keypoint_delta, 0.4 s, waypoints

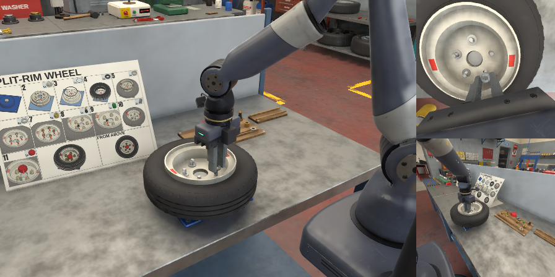R 29 472 730, 0 100 0, 69 0 72, 21. Base. Camera 573, 1 48 88, 100 -2 0

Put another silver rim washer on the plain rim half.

R500504501514499515486499485
